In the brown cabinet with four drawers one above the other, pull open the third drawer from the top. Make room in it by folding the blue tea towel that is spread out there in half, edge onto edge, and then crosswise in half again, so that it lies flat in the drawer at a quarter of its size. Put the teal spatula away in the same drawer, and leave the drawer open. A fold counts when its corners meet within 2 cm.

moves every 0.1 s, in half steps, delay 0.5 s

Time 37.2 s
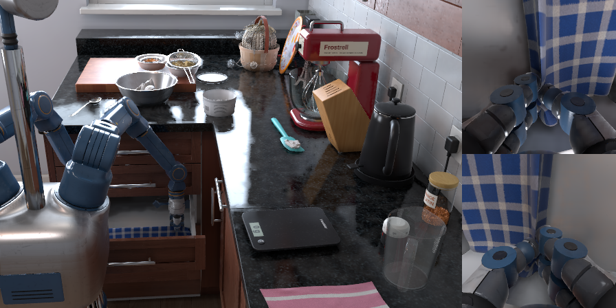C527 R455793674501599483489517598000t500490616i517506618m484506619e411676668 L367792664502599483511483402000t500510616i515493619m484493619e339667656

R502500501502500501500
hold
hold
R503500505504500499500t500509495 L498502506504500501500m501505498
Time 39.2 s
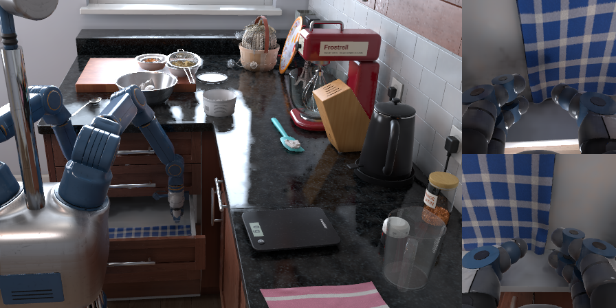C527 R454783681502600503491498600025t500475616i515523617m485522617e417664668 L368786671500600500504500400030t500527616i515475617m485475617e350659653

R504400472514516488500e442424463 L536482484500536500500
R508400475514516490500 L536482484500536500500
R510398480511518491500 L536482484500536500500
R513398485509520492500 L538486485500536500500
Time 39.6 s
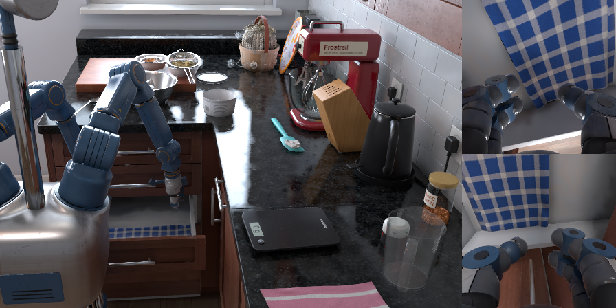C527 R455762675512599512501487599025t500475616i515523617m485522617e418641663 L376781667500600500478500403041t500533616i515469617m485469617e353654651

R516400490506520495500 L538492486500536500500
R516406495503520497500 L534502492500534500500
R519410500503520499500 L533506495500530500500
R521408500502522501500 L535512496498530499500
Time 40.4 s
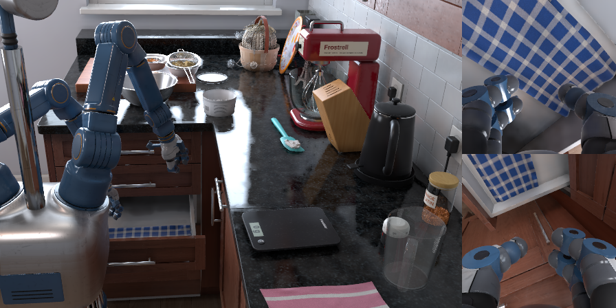C527 R459719666528594520525472593025t500475616i516523617m485522617e418601632 L392776661500600500430500428042t500533616i515469617m485469617e358652648

R537402503501526503500 L539518497501536498500
R549410503503530503500 L539518497501536498500
R564420503503532505500 L538518499500534500500
R580434504505534506500 L532514497500530500500
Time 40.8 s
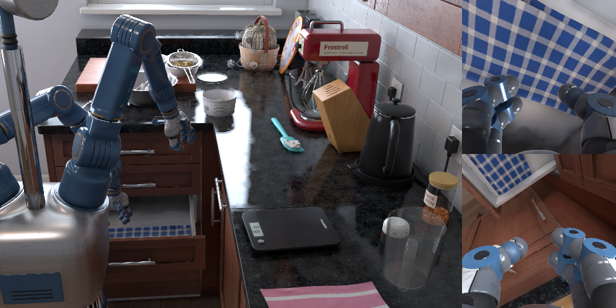C527 R463697666530594516542472587025t500475616i516523617m485522617e436593605 L400779660499600500414499449042t500533616i515469617m485469617e360659648

R591450503506534506500 L524510497500524500500
R597466503508532507500 L515506500500514500500
R602480502508530507500 L506502500
R604488501508528507500
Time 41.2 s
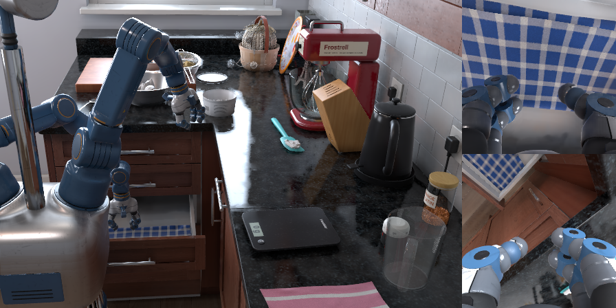C527 R472677666529595511559473576025t500475616i516523617m485522617e442593592 L408784660500600500403500474042t500533616i515469617m485469617e363666648

R606492501508528507500
R606494501508528507500
R604494501508528507500
R602492502510528507500
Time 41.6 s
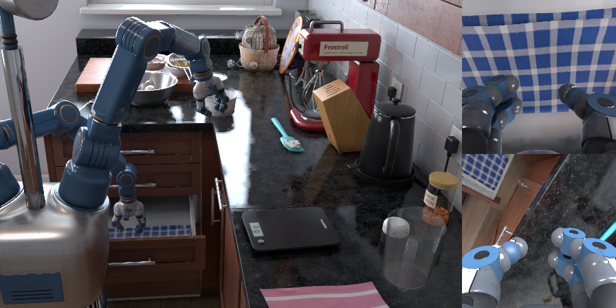C527 R492667666526596509578474557025t500475616i516523617m485522617e441593595 L413786659499600500401499489042t500533616i515469617m485469617e365672646

R600492502510528507500
R588494500507524504500
R567496500505518504500
R540496500506510502500
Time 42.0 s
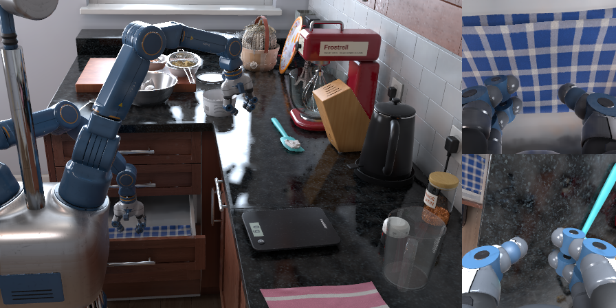C527 R515665666522597509590476538025t500475616i516523617m485522617e441598613 L413786659500600500401500489042t500533616i515469617m485469617e365672646

hold
hold
hold
R501500498 L499504502
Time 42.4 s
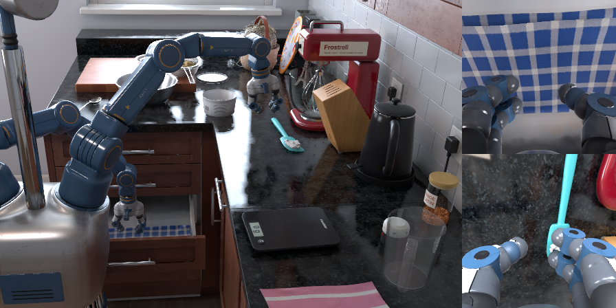C527 R536664666519598511596479518025t500475616i516523617m485522617e454612625 L413786659500600500401500489042t500533616i515469617m485469617e365672646

L500526508
L500546515
L500548513
L500540508
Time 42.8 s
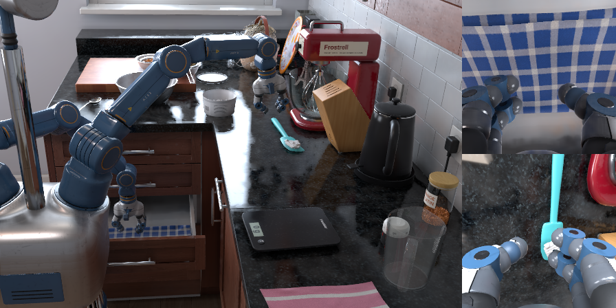C527 R539664666519597512597479515025t500475616i516523617m485522617e459617626 L412786659500600500401500489042t500533616i515469617m485469617e365672646

L499532504
L499524502
L500512500
hold
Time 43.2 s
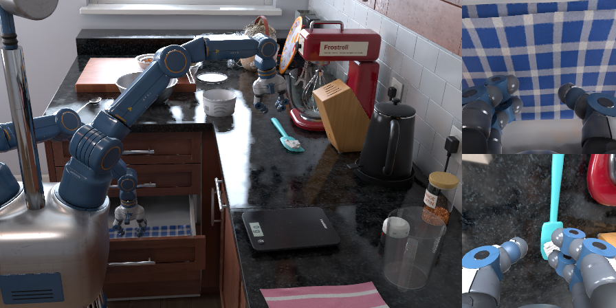C527 R539664666519597512597479515025t500475616i516523617m485522617e459616626 L413792661499600499401499489042t500533616i515469617m485469617e365678646

Lt500496500i500504500m500504500
hold
Lt500496500i500504500
Lt500495500i500504500m500504500
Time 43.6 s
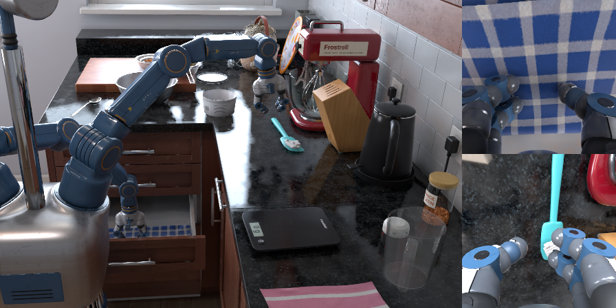C527 R539664666519597512597479515025t500475616i516523617m485522617e459616626 L413798662500600499401500488042t500533616i515469617m485469617e365686644

Li500504500m500504500
Lt500495500i500504500m500504500
Lt500495500i500504500m500504500
Li500504500m500504500
Lt500495500i500504500m500504500
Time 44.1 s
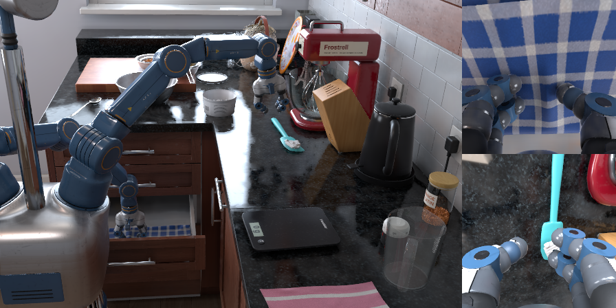C527 R539664666519597512597479515025t500475616i516523617m485522617e459616626 L413798662500600500401500489036t500531616i515472617m485472617e365686644

Lt500495500i500505500m500504500
Lm500504500
Lt500495500i500505500m500504500
Lt500495500i500505500m500504500
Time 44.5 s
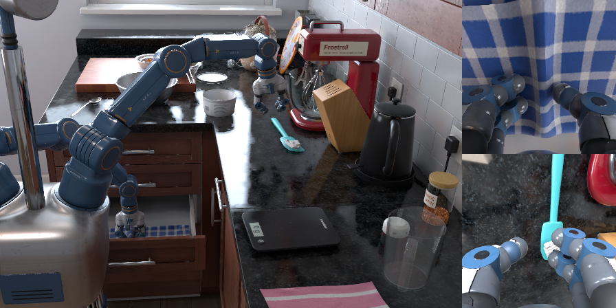C527 R539664666519597512597479515025t500475616i516523617m485522617e459616626 L413798662500600500401500489028t500526616i515476617m485476617e365686644

Li500505500m500505500
Lt500495500i500505500
Lt500495500i500506501m500505500
Li500507503m500505502
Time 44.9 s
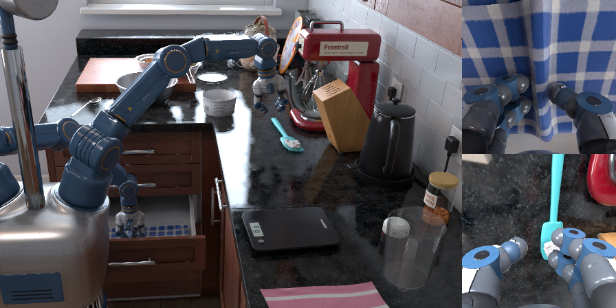C527 R539664666519597512597479515025t500475616i516523617m485522617e459616626 L413798662500600500401500489019t500522616i515480617m485479617e365686644

Lt500495500i500507502m500506503
Lt500495500i500506500m500507502
Lt500495500i500505499m500507500
L497510497t500499499
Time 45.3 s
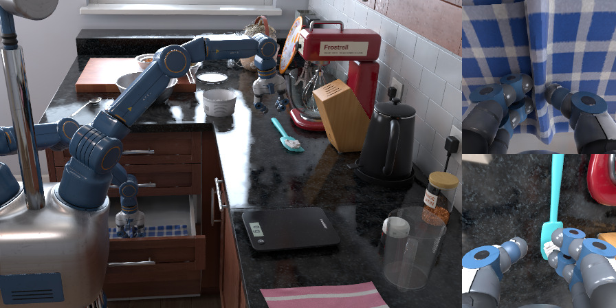C527 R539664666519597512597479515025t500475616i516523617m485522617e459616626 L413798662500600500401500489010t500517616i515484618m485484617e365686644

L497510497m499502499
Lt500498498i499500500m499500500
Lt500493497i499501499m499501499
Lt500490495i499504498m499504498
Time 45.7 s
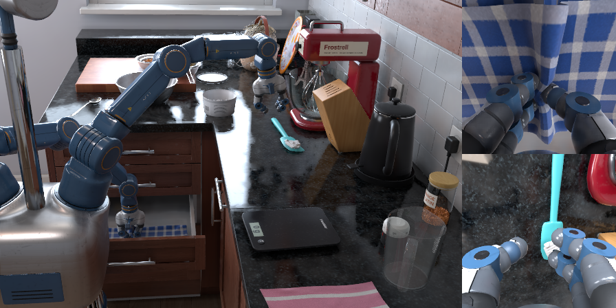C527 R539664665519597512597479515025t500475616i516523617m485522617e459616626 L413798663500600500401500488001t500513617i516491620m486490620e365685644

Lt500488494i499506497m499506497
hold
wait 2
L497484497
L497460497e490462514
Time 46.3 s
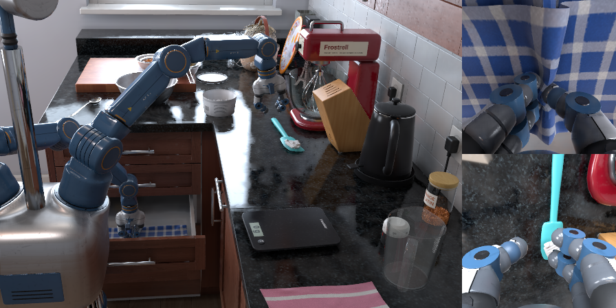C527 R539664665519597512597479515025t500475616i516523617m485522617e459616626 L413798663500600500401500489000t500513617i516493619m486493619e365685644

L502446501
L504440499
L510430501
L514420502
L518414501500500500500
L522412503
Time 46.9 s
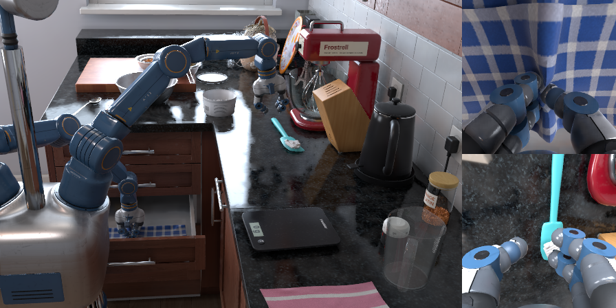C527 R539664666519597512597479515025t500475616i516523617m485522617e459617626 L412794662500600500401500489000t500512617i517493619m485493619e364681646

L527412502
L530414503
L542422505
L552432508501500498500
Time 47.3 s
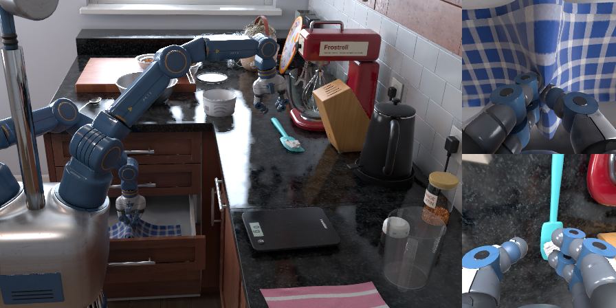C527 R539664666519597512597479515025t500475616i516523617m485522617e459617626 L414779663500600500401500489000t500512616i517493619m485493619e363668647

L562444509
L569454509499500497500
L574462510499500497500
L574466510501500496500
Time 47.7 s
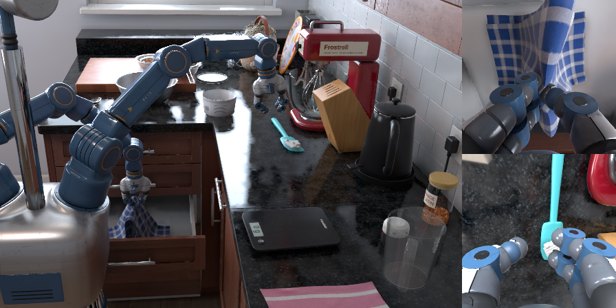C527 R539664666519597512597479515025t500475616i516523617m485522617e459617626 L420760663500600500401500489000t500512616i517493619m484493619e363656646

L565472507
L549478505
L527488502
hold
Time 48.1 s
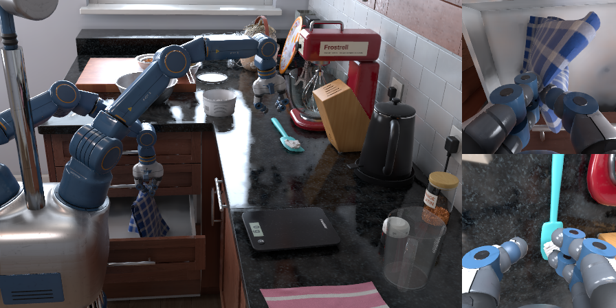C527 R539664666519597512597479515025t500475616i516523617m485522617e459617626 L433747665501600500401501489000t500512616i517493619m484493619e369655642

hold
L499500502
hold
hold
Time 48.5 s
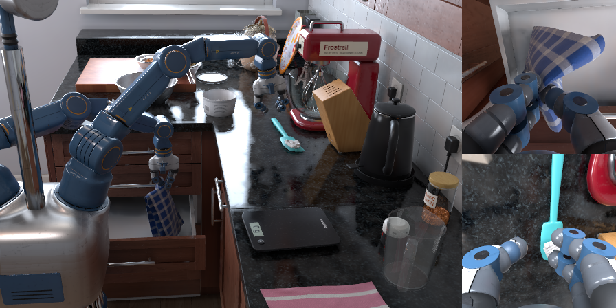C527 R539664666519597512597479515025t500475616i516523617m485522617e459617626 L447740666503600500401503489000t500512616i517493619m484493619e379662635

hold
hold
hold
hold
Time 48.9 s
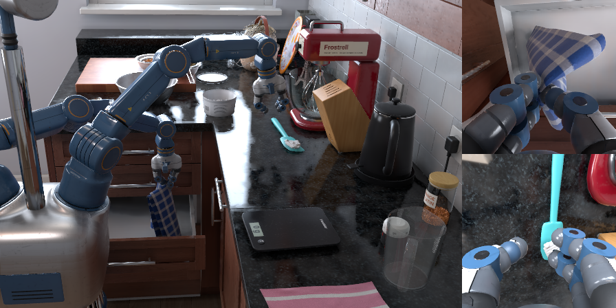C527 R539664666519597512597479515025t500475616i516523617m485522617e459617626 L448740666503600500401503489000t500512616i517493619m484493619e380663634

hold
hold
hold
hold
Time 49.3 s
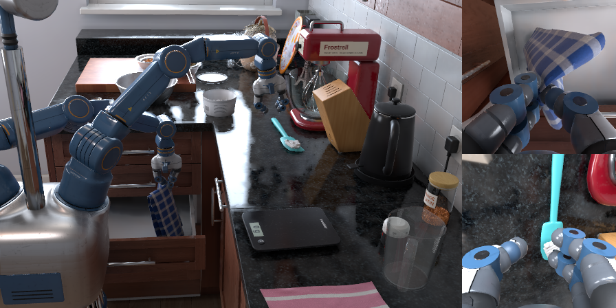C527 R539664666519597512597479515025t500475616i516523617m485522617e459617626 L448740666503600500401503489000t500512616i517493619m484493619e380663634

hold
hold
hold
hold
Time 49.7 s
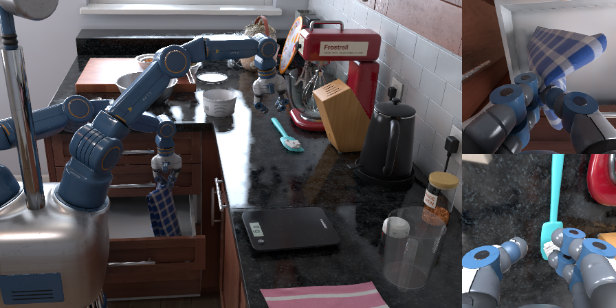C527 R539664666519597512597479515025t500475616i516523617m485522617e459617626 L448740667503600500401503489000t500511616i517493619m484493619e380663634

hold
hold
hold
hold
